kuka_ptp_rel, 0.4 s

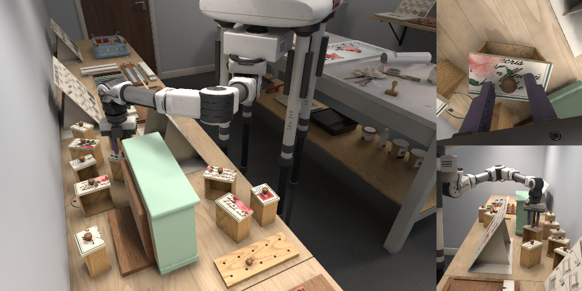R joints -16 102 91 110 79 85 52, 606 -298 129, 1 -1 -100, -58 82 -1, 36. Torso joints 670. Base. Camera 1205 406 718, -73 -40 -55, -48 88 0

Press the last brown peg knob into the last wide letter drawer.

PTP_REL {A1 -0.22, A2 4.34, A3 -5.51, A4 -2.25, A5 -5.92, A6 4.22, A7 -2.08}
